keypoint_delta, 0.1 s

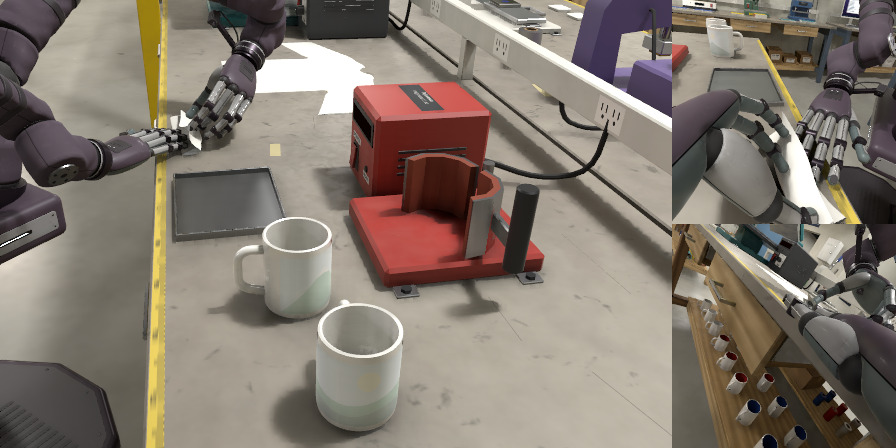R -346 550 1061, 11 89 44, 42 -44 79, 32, tips 61 118 83, 27 159 110, 4 171 116, -18 161 110, -42 137 96. L -252 449 1152, -64 71 -28, -28 12 95, 63, tips 15 7 140, 21 -92 141, 4 -50 141, -12 -92 136, -28 -94 121. Camera 1366, 1 50 87, 100 -3 0

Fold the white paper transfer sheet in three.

R501502500495501498496503499i500500500m500500500r499494506l501499502 L492499493507507515505510505t500500500i500500500m500500500r500500500l500500500
